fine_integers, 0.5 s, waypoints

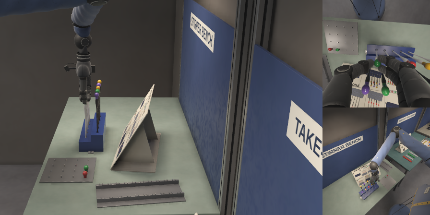R 631 -25 244, 0 0 -100, 29 96 0, 9, tips 0 -17 176, 15 12 177, -15 16 177. Base. Camera 268 -1819 866, 36 87 -34, 93 -37 3
63107,-2548,24392,-4578,-31060,5,886,0,-1736,17566,1517,1231,17653,-1517,1570,17740,0,0,0

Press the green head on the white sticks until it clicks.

63155,-2559,28193,-4578,-31057,19,1709,0,-2236,17637,1517,2010,17765,-1517,2046,17790,4,4,-1
